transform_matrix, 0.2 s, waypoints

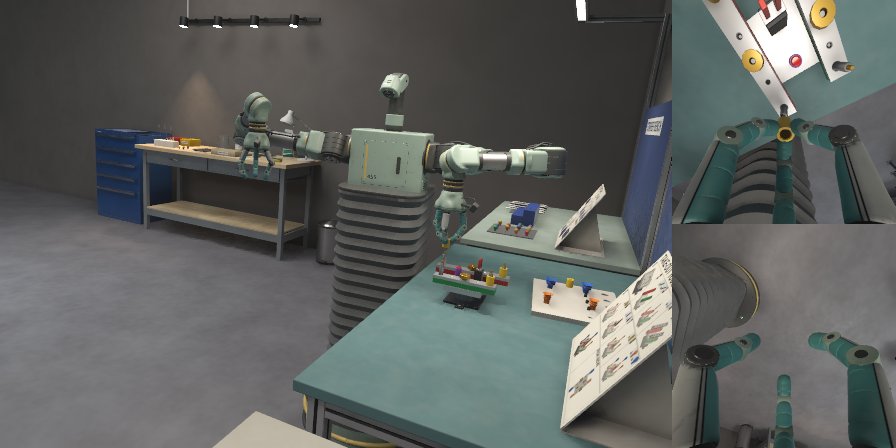R 284 -422 269, 0 0 -100, 1 -100 0, 63, tips 0 -39 147, 34 20 147, -34 20 147. L 343 278 159, 0 1 -100, 99 -11 0, 14, tips 0 17 145, 12 -7 145, -12 -7 144. Base. Camera 1818 453 513, -92 -33 -23, -36 93 7
right matrix: 1.000 0.010 -0.002 0.284 0.010 -1.000 0.001 -0.422 -0.001 -0.001 -1.000 0.269; gripper: 0.063; thumb: 0.000 -0.039 0.147; index: 0.034 0.020 0.147; middle: -0.034 0.020 0.147
left matrix: 0.106 0.994 -0.003 0.343 0.994 -0.106 0.010 0.278 0.010 -0.004 -1.000 0.159; gripper: 0.014; thumb: 0.000 0.017 0.145; index: 0.012 -0.007 0.145; middle: -0.012 -0.007 0.144
base: 0.000 0.000 0.000

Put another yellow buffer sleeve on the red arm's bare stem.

right matrix: 1.000 0.010 -0.001 0.283 0.010 -1.000 0.000 -0.421 -0.001 0.000 -1.000 0.270; gripper: 0.062; thumb: 0.000 -0.040 0.147; index: 0.035 0.020 0.147; middle: -0.034 0.019 0.147
left matrix: 0.106 0.994 -0.002 0.343 0.994 -0.106 0.006 0.277 0.005 -0.002 -1.000 0.154; gripper: 0.000; thumb: 0.000 0.000 0.136; index: -0.004 0.003 0.134; middle: 0.002 0.003 0.135
base: -0.001 0.000 0.000
